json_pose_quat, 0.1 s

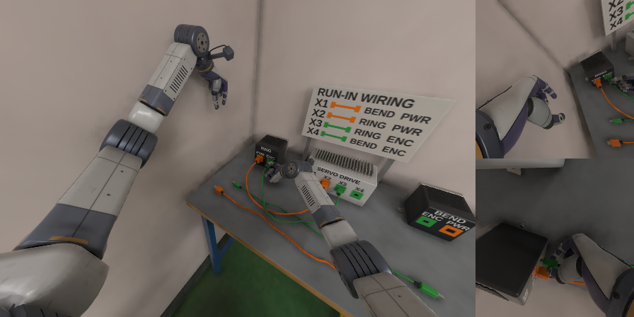R 786 49 47, 70 71 -8, -3 -8 -100, 4, tips 16 33 124, 18 60 126, 6 45 63, -10 43 56, -22 42 51. L 718 264 366, 0 0 -100, -99 14 0, 23, tips 15 -21 125, 15 -73 126, 6 -44 74, -10 -40 66, -21 -39 59. Base. Head 16 36. Camera 134 25 556, 78 22 -59, 28 -96 0
{"right": {"position": [0.786, 0.049, 0.047], "rotation": [0.624, -0.685, 0.266, -0.265], "gripper": 0.004, "thumb": [0.016, 0.033, 0.124], "index": [0.018, 0.060, 0.126], "middle": [0.006, 0.045, 0.063], "ring": [-0.010, 0.043, 0.056], "little": [-0.022, 0.042, 0.051]}, "left": {"position": [0.718, 0.264, 0.366], "rotation": [0.001, -0.656, 0.755, 0.000], "gripper": 0.023, "thumb": [0.015, -0.021, 0.125], "index": [0.015, -0.073, 0.126], "middle": [0.006, -0.044, 0.074], "ring": [-0.010, -0.040, 0.066], "little": [-0.021, -0.039, 0.059]}, "base": [0.000, 0.000, 0.000], "head": [0.281, 0.629]}

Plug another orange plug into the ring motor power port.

{"right": {"position": [0.789, 0.048, 0.050], "rotation": [0.624, -0.684, 0.265, -0.268], "gripper": 0.000, "thumb": [0.020, 0.066, 0.109], "index": [0.023, 0.024, 0.106], "ring": [-0.010, 0.043, 0.055]}, "left": {"position": [0.718, 0.263, 0.366], "middle": [0.006, -0.044, 0.073]}}
